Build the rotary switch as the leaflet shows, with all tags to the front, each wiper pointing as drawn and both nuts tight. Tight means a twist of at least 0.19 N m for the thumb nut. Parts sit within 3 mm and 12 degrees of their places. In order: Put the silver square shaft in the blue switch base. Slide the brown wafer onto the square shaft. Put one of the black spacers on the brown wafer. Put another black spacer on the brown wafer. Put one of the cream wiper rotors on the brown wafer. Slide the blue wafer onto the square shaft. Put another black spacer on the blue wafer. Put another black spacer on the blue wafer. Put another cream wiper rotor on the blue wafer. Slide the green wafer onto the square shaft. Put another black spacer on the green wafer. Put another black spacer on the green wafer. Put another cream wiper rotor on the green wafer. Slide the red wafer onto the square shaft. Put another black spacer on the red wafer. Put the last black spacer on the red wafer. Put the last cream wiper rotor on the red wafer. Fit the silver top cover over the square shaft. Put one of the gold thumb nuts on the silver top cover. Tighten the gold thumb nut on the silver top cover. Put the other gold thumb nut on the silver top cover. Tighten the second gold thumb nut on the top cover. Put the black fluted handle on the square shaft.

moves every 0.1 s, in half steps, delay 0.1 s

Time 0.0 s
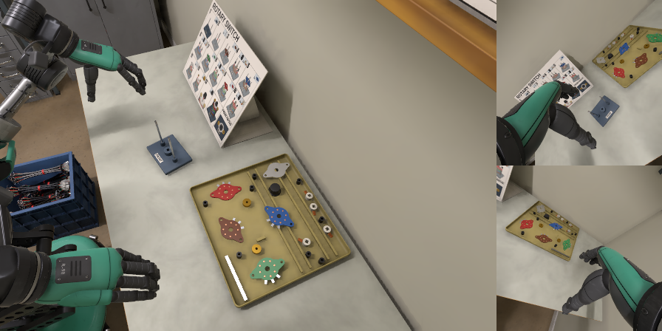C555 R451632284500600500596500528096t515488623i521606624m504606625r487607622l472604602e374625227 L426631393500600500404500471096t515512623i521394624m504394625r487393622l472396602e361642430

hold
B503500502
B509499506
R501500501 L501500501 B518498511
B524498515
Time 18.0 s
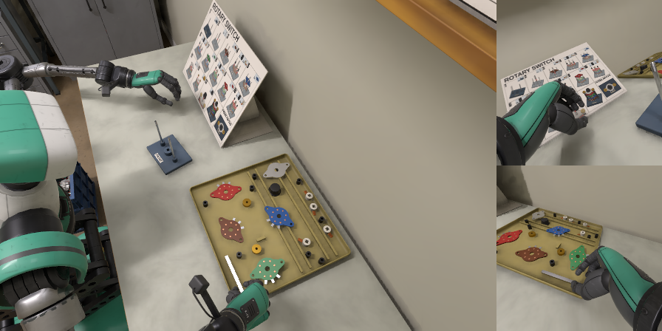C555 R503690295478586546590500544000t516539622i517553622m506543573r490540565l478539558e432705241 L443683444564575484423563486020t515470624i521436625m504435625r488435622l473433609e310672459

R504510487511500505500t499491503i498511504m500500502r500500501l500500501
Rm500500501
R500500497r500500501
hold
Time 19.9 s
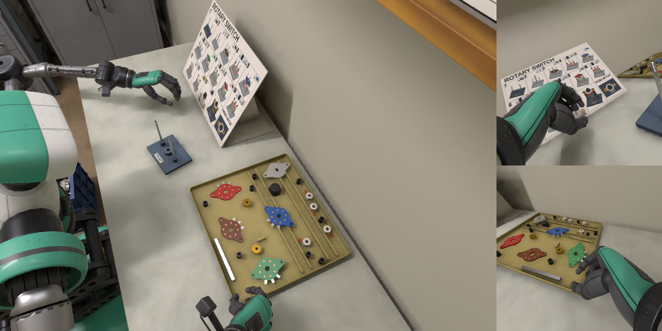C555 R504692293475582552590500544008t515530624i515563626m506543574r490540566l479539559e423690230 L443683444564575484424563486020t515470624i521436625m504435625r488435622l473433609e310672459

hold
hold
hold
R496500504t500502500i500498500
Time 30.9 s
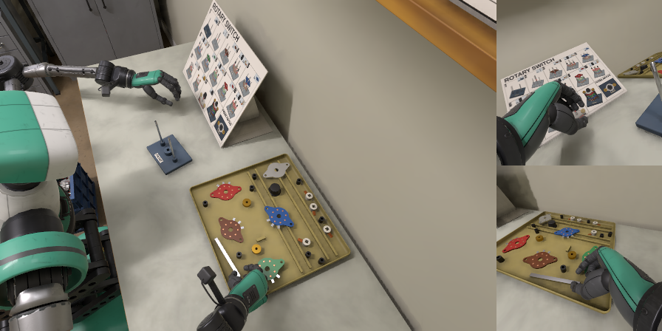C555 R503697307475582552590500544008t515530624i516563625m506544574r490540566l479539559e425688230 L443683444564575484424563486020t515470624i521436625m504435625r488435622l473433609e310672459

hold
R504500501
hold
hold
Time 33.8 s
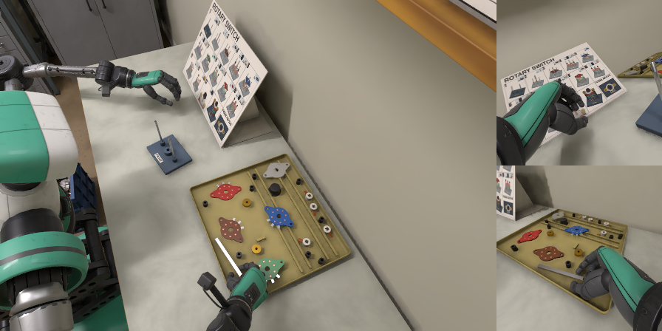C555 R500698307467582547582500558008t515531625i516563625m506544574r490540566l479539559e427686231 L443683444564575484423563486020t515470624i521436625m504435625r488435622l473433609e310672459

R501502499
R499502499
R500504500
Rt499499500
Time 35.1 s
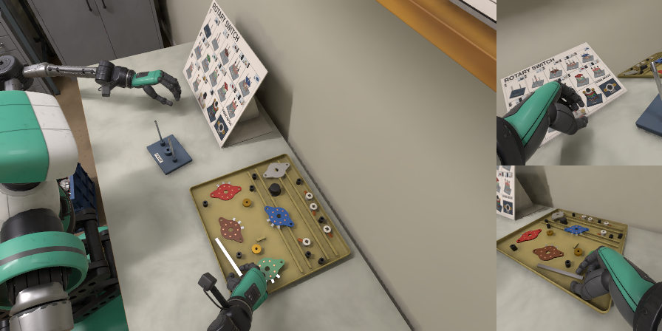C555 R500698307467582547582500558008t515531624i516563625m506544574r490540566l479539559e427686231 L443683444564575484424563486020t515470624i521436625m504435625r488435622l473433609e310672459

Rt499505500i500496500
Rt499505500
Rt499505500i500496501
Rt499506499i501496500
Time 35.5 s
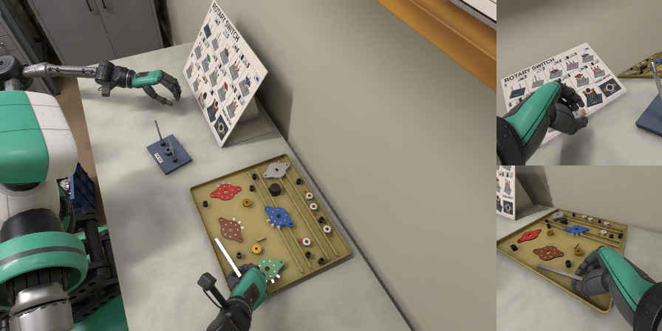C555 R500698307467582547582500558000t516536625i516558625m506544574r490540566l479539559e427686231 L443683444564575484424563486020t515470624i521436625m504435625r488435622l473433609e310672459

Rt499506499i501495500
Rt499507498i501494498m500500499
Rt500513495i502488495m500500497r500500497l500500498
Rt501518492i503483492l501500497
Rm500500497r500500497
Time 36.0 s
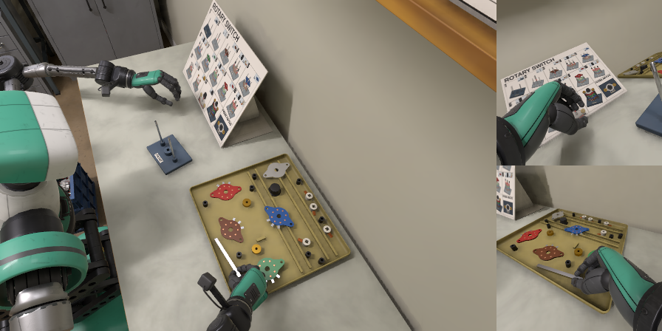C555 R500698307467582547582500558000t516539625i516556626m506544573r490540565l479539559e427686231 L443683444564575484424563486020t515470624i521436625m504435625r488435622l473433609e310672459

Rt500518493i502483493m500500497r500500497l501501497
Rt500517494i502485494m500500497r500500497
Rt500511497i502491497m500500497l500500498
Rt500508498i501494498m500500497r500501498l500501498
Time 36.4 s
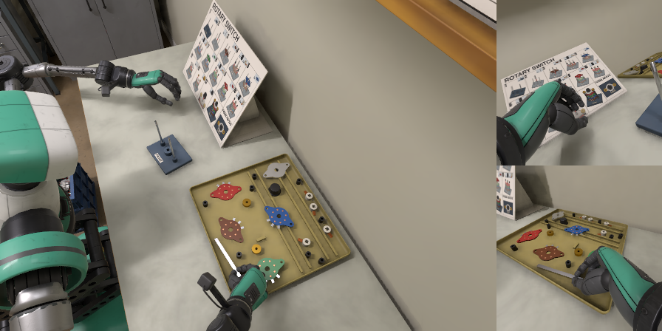C555 R500698307467582547582500558000t516539624i516555625m506544570r490540561l479540555e427686231 L443683444564575484424563486020t515470624i521436625m504435625r488435622l473433609e310672459

hold
Rm501500500r500501500l500500501
hold
Rt500511496i501491497m500500501l500500501
Rt500512496i502490497m499500500r499500499
R501500499t500513495i502489496m499500499l500500499
Rt500513495i502487495m500500498r500501498l500500499
R500496500
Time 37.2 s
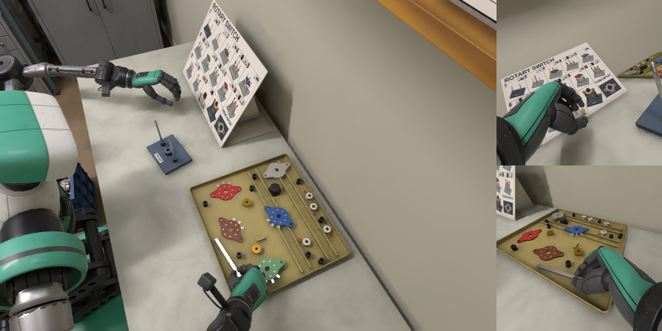C555 R500698307467582547582500558000t517540624i516556625m506544567r490541559l478540554e427686231 L443683444564575484424563486020t515470624i521436625m504435625r488435622l473433609e310672459

R500492500t500508497i501492497
R499490499t500506498i501495498m500500501r500500501
R499488499t499506498i501495498l501500501
R499484499t499499501i500502501m500499508r500498508l501498506
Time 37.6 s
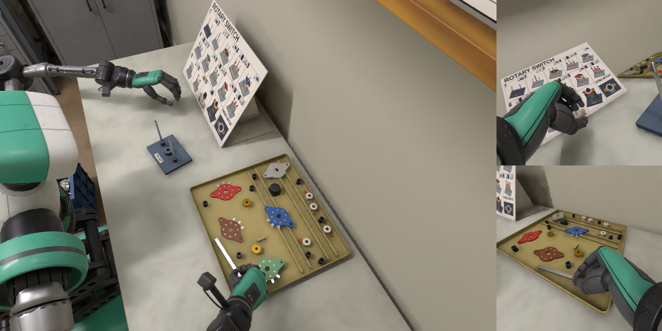C555 R500696307467582547582500558000t516542623i517553624m506544566r490542559l478541554e427685231 L443683444564575484423563486020t515470624i521436625m504435625r488435622l473433609e310672459

R500484500t499501501i500499501r500498507
R500504500
Ri500496500
Rt500505498i501495498
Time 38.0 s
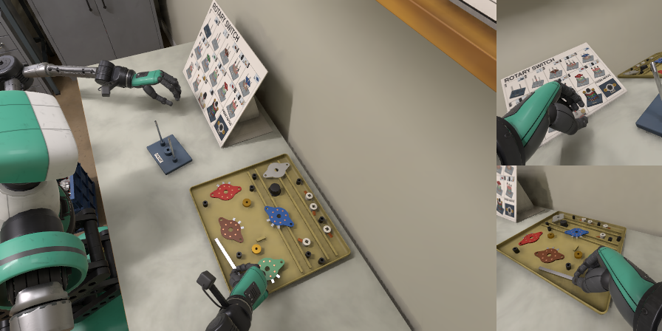C555 R500696307467582547582500558000t516541625i516554626m506543574r490540566l479539559e428685231 L443683444564575484424563486020t515470624i521436625m504435625r488435622l473433609e310672459

Rt501512496i502489496m500500498r500500498l500501498
Rt501518493i503484493m500500497r500500497l501500497
R499498501t501516494i502486494r500500498l501500498
R499496501497500497500t501505497i501495497m500500499
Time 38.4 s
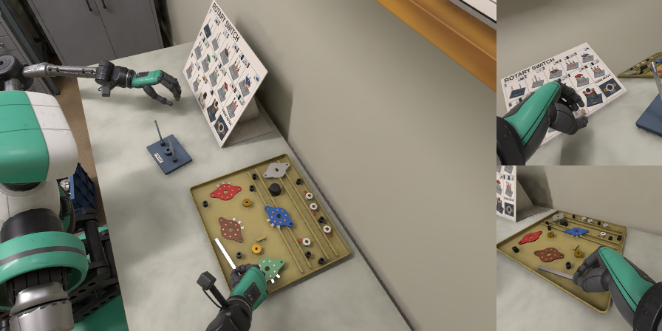C555 R500696307467582547582500558000t515543624i517553625m506543572r490540564l479539557e427685231 L443683444564575484424563486020t515470624i521436625m504435625r488435622l473433609e310672459

R499492501494500494500t500490500i499508500m500500502r500500502l500500501
R499488501490500493500t500482500i499516500m500500503l500500502
R500484503486500492500t500482501
R502482504483500489500l500500501
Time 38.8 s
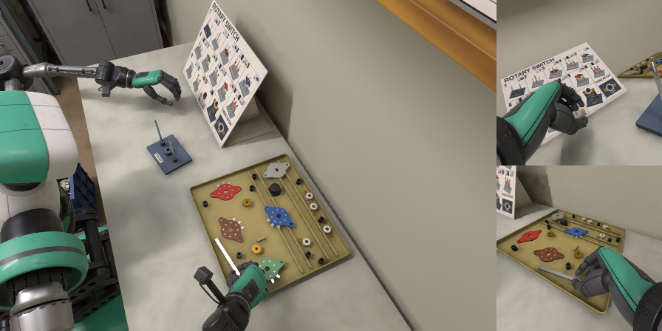C555 R500694307470585542582500558006t515532624i516563625m507543574r490540565l479539559e428684231 L443683444564575484423563486020t515470624i521436625m504435625r488435622l473433609e310672459

R502482504483500486500t500495500
R499484504484500488500
R497486503487500490500
R500490503490500493500l500500501
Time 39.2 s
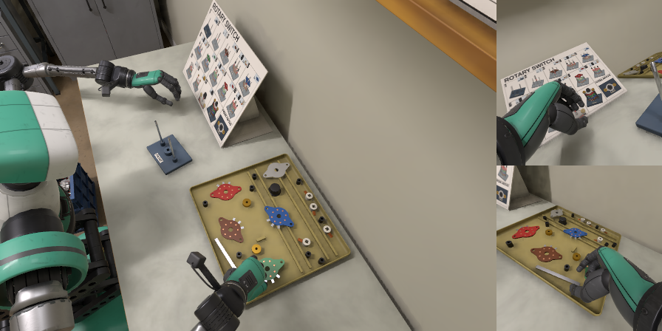C555 R500691307478592532582500558017t515524624i515569625m507543574r490540566l479539559e429681231 L443683444564575484424563486020t515470624i521436625m504435625r488435622l473433609e310672459

R500492503493500496500
R501496501497500497500
R500498500
hold
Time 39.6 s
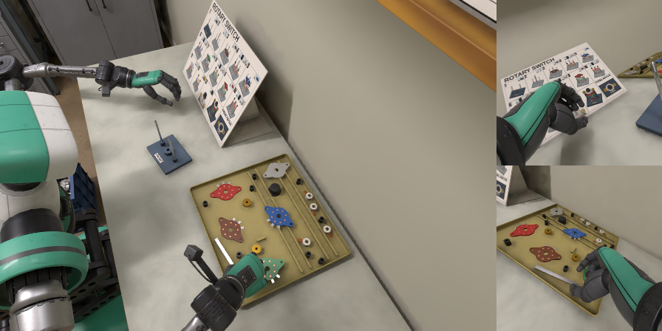C555 R501690308480594528582500558017t515524624i515569625m507543574r490540566l479539560e430679232 L443683444564575484423563486020t515470624i521436625m504435625r488435622l473433609e310672459

hold
Ri500501500
Rt500494501i499508501
Rt500483502i499520502
Rt500471501i500530500
Rt500470498i501528497
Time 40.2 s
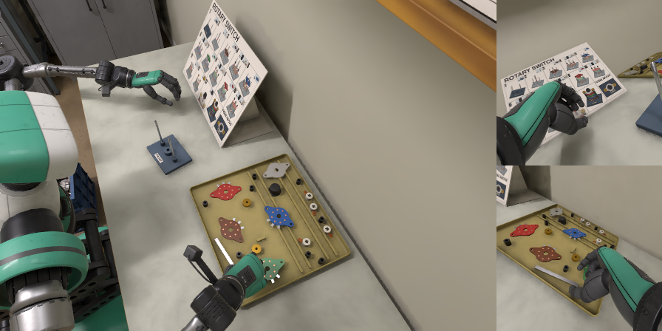C555 R501690308480594528582500558027t515518625i515577627m507543574r490540566l479539560e430679232 L443683444564575484423563486020t515470624i521436625m504435625r488435622l473433609e310672459

Rt500479496
Rt500490497i500507498
hold
hold
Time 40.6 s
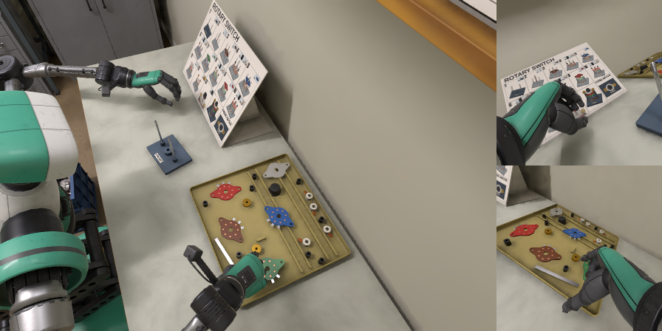C555 R501690308480594528582500558069t515489623i516602625m507543574r490540566l479539560e430679232 L443683444564575484423563486020t515470624i521436625m504435625r488435622l473433609e310672459

hold
Rt500510502i500495502
Rt500516502i500490502
Rt500516499i500489502
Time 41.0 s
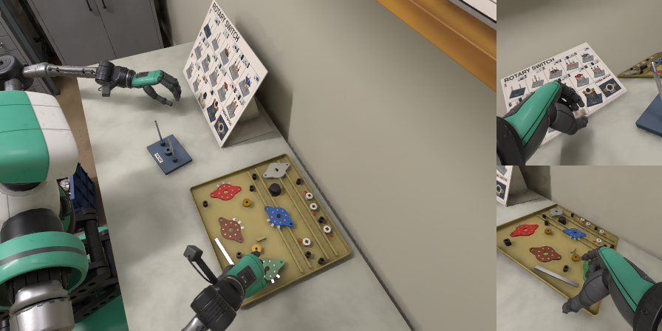C555 R501690308480594528582500558061t515496624i515601625m507543574r490540566l479539560e430679232 L443683444564575484423563486020t515470624i521436625m504435625r488435622l473433609e310672459

Rt500512494i500488498
Rt500510487i500490493
Rt501510484i500490488
Rt501509488i501489484
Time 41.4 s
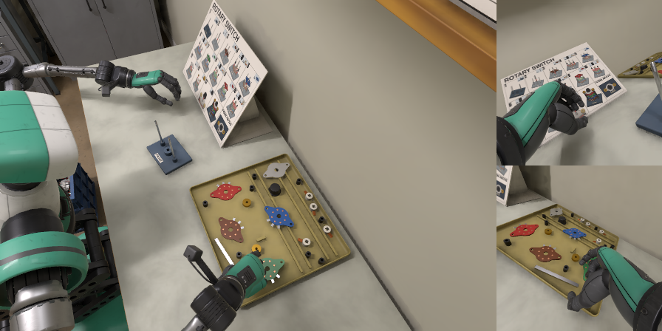C555 R501690308480594528582500558040t515510616i515586622m507543574r490540566l479539560e430679232 L443683444564575484423563486020t515470624i521436625m504435625r488435622l473433609e310672459

Rt501512493i501490488
Rt501510498i501490494
Rt501512499i501490499
Ri501489500
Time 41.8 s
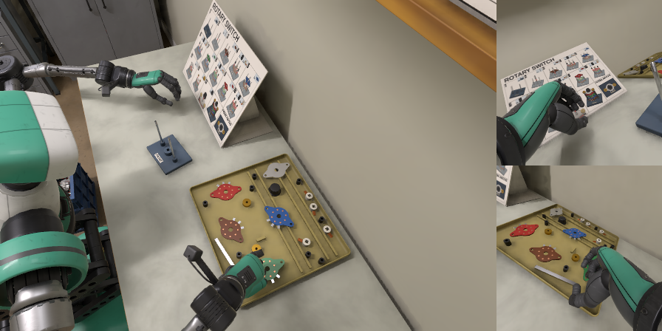C555 R501690308480594528582500558020t517523607i516573608m507543574r490540566l479539560e430679232 L443683444564575484423563486020t515470624i521436625m504435625r488435622l473433609e310672459

Ri501495500
Rt500501500i500498500
Rt500495500i501497499m500500499l500500499
Ri500498500m500501500
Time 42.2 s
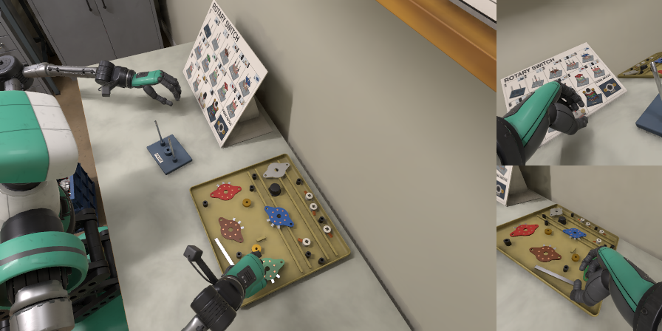C555 R501690308480594528582500558010t517529606i517566608m507543574r490540566l479539560e430679232 L443683444564575484423563486020t515470624i521436625m504435625r488435622l473433609e310672459

Rt500502500i500498500
Rt500503499i500498499
Rt500501500i500499500l500500501
Rt500500499
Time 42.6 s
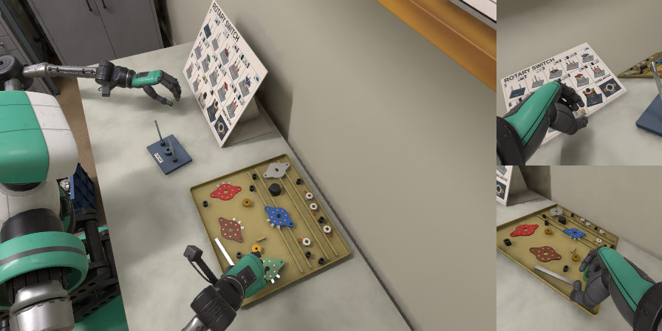C555 R501690308480594528582500558010t517529606i518563607m507544574r490540566l479539559e430679232 L443683444564575484423563486020t515470624i521436625m504435625r488435622l473433609e310672459

Rt501503499i501496499m500500499r500500499l500501499
Rt500501500i500500499m500499500r500500501l500501500
Rt500501501i500501500
Rt500500501m500500501r500500501l500500501
hold
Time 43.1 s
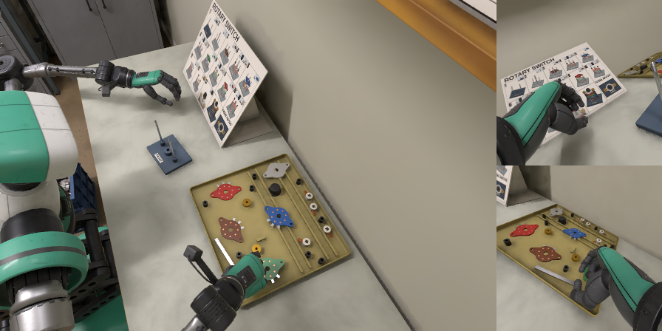C555 R501690308480594528582500558008t518530606i518562607m507543574r490540566l479540559e430679232 L443683444564575484423563486020t515470624i521436625m504435625r488435622l473433609e310672459

hold
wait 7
R501498501498500496500t499495500i499505500
R502498504497498492500t499490500i499510500
R502498504495498487500t498486502i498515501
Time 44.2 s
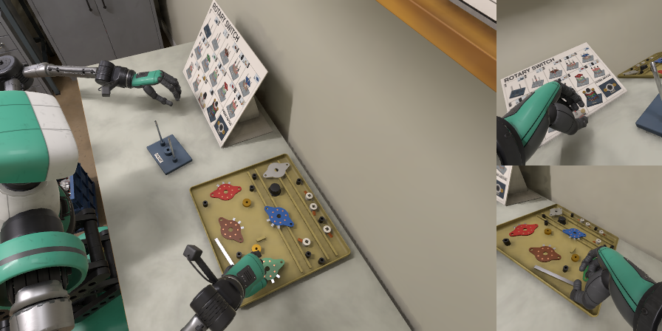C555 R501690308483595527581498558015t517526606i517568608m507544574r490540566l479539560e430679232 L443683444564575484423563486020t515470624i521436625m504435625r488435622l473433609e310672459

R503498506495498482500t498485509i498517510
R504498507492498476500t498485514i498516516
R504498507492496473500t499487514
R504498507492496473500
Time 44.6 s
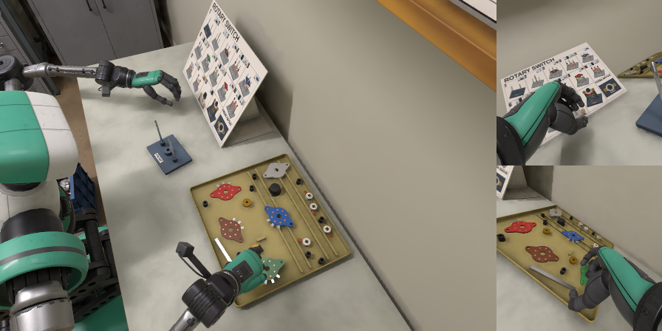C555 R502690309495597523580490559041t515510618i515588621m507544574r490540566l479539560e429681231 L443683444564575484423563486020t515470624i521436625m504435625r488435622l473433609e310672459

R506498506492498473500
R504498507492498476500
R504498507494498480500
R503498506495498485500
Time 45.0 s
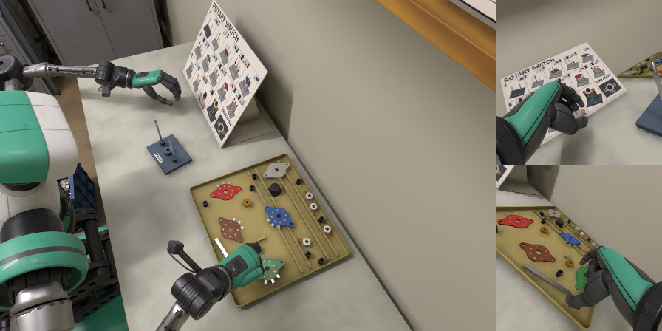C555 R504690310512598518576479562047t515504624i515589624m507544574r490540566l479539560e428684231 L443683444564575484423563486020t515470624i521436625m504435625r488435622l473433609e310672459

R502500504496498490500
hold
R499500501
R499498501501500499500
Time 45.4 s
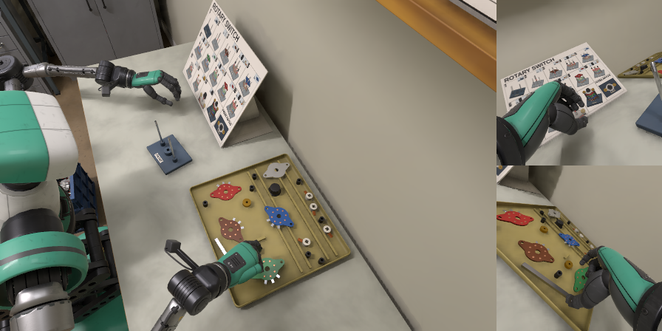C555 R505690311518597516574476563048t515504623i515589624m507544574r490540566l479539560e427685231 L443683444564575484423563486020t515470624i521436625m504435625r488435622l473433609e310672459

hold
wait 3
R499500499
R499502499
R500504500
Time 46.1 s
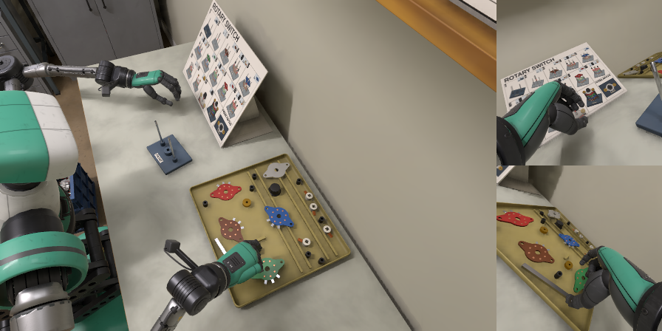C555 R505689311518597516574476563048t515504623i515589624m507544574r490540566l479539560e427685231 L443683444564575484423563486020t515470624i521436625m504435625r488435622l473433609e310672459

R499506501
R499508501
R500508500
R501510499
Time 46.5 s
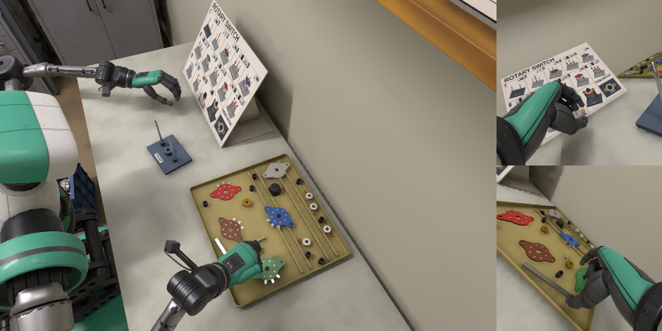C555 R504691311518597516574476563048t515504623i515589624m507544574r490540566l479539560e427686231 L443683444564575484423563486020t515470624i521436625m504435625r488435622l473433609e310672459

R501510499
R501510499
R500508500
R500510500
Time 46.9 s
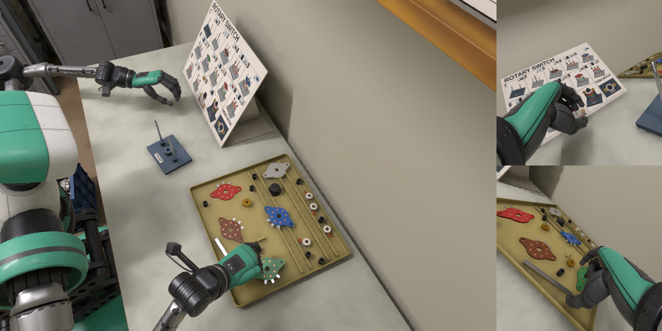C555 R505693311518597516574476563048t515504623i515589624m507544574r490540566l479539560e426687231 L443683444564575484423563486020t515470624i521436625m504435625r488435622l473433609e310672459

R500510500
R500510503
R503508506
R504504507
